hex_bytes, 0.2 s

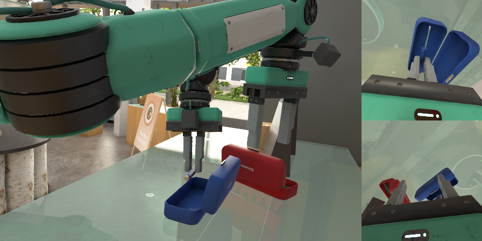R 164 110 494, 0 100 0, -83 0 -56, 70. L 42 200 580, 4 96 -28, 94 -13 -31, 11. Camera 278, 1 18 98, 100 -8 0

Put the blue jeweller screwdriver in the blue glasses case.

8048028008008008005C57268398A482A7F28BFFFF
